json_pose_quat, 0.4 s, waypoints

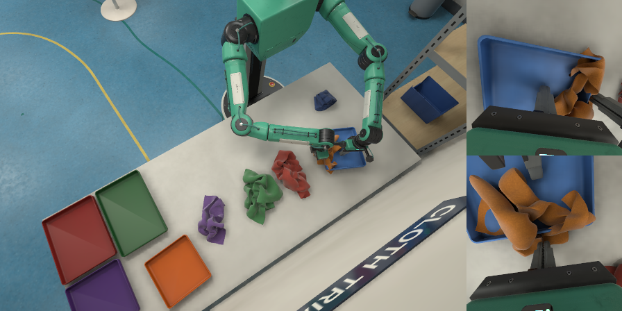R 674 -127 802, 4 10 -99, 90 -43 -1, 2. L 740 -10 799, -8 -21 -97, -42 -88 23, 0. Base. Camera 846 -720 2015, -31 17 -94, 53 85 -1
{"right": {"position": [0.674, -0.127, 0.802], "rotation": [0.031, -0.843, -0.535, -0.043], "gripper": 0.002}, "left": {"position": [0.740, -0.010, 0.799], "rotation": [0.115, 0.969, -0.218, -0.018], "gripper": 0.000}, "base": [0.000, 0.000, 0.000]}

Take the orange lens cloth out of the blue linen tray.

{"right": {"position": [0.676, -0.122, 0.816], "rotation": [0.032, -0.842, -0.536, -0.045]}, "left": {"position": [0.739, -0.011, 0.797], "rotation": [0.116, 0.969, -0.219, -0.017]}}
